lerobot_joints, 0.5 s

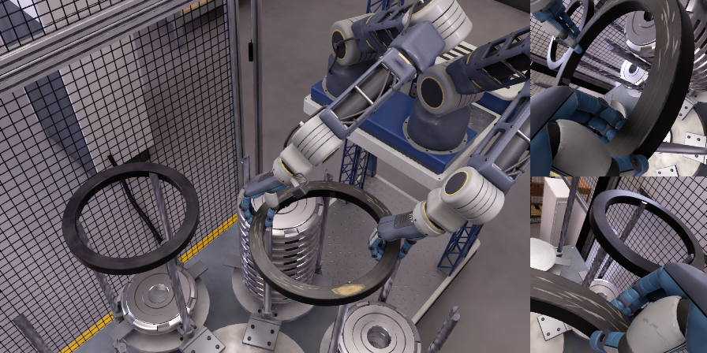R joints -68 50 -62 103 24 26 75, 742 39 1096, 27 24 -93, 50 -86 -7, 21, tips 11 23 104, 13 57 105, 2 57 105, -11 55 102. L joints 73 37 57 109 4 42 -93, 624 282 1113, 5 11 -99, -44 90 7, 22, tips 12 -22 104, 18 -56 104, 3 -56 105, -11 -59 102. Torso joints 655. Camera 1182 486 1940, -47 -46 -75, -70 72 0
{"right_j1.pos": -68.0, "right_j2.pos": 50.0, "right_j3.pos": -61.8, "right_j4.pos": 102.6, "right_j5.pos": 24.1, "right_j6.pos": 26.4, "right_j7.pos": 74.9, "right_grip.pos": 26, "right_thumb_x.pos": 11.2, "right_thumb_y.pos": 22.8, "right_thumb_z.pos": 104.4, "right_index_x.pos": 12.8, "right_index_y.pos": 56.7, "right_index_z.pos": 105.0, "right_middle_x.pos": 2.3, "right_middle_y.pos": 56.8, "right_middle_z.pos": 105.4, "right_ring_x.pos": -11.1, "right_ring_y.pos": 54.6, "right_ring_z.pos": 102.1, "left_j1.pos": 72.8, "left_j2.pos": 36.8, "left_j3.pos": 56.6, "left_j4.pos": 109.5, "left_j5.pos": 4.0, "left_j6.pos": 41.7, "left_j7.pos": -93.0, "left_grip.pos": 27, "left_thumb_x.pos": 12.0, "left_thumb_y.pos": -21.7, "left_thumb_z.pos": 104.4, "left_index_x.pos": 17.9, "left_index_y.pos": -56.0, "left_index_z.pos": 104.2, "left_middle_x.pos": 3.0, "left_middle_y.pos": -56.3, "left_middle_z.pos": 105.0, "left_ring_x.pos": -10.7, "left_ring_y.pos": -58.9, "left_ring_z.pos": 102.2, "t1.pos": 654.7}

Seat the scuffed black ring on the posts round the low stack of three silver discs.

{"right_j1.pos": -82.6, "right_j2.pos": 54.4, "right_j3.pos": -65.4, "right_j4.pos": 101.0, "right_j5.pos": 24.6, "right_j6.pos": 33.5, "right_j7.pos": 85.7, "right_grip.pos": 8, "right_thumb_x.pos": 15.1, "right_thumb_y.pos": 61.8, "right_thumb_z.pos": 83.4, "right_index_x.pos": 16.8, "right_index_y.pos": 32.2, "right_index_z.pos": 95.5, "right_middle_x.pos": 3.4, "right_middle_y.pos": 44.8, "right_middle_z.pos": 100.9, "right_ring_x.pos": -9.5, "right_ring_y.pos": 48.0, "right_ring_z.pos": 99.6, "left_j1.pos": 87.0, "left_j2.pos": 38.0, "left_j3.pos": 56.2, "left_j4.pos": 107.6, "left_j5.pos": 2.2, "left_j6.pos": 49.1, "left_j7.pos": -103.1, "left_grip.pos": 9, "left_thumb_x.pos": 16.9, "left_thumb_y.pos": -59.8, "left_thumb_z.pos": 85.3, "left_index_x.pos": 16.9, "left_index_y.pos": -37.4, "left_index_z.pos": 96.7, "left_middle_x.pos": 3.7, "left_middle_y.pos": -43.9, "left_middle_z.pos": 100.0, "left_ring_x.pos": -9.8, "left_ring_y.pos": -50.2, "left_ring_z.pos": 99.4, "t1.pos": 655.0}
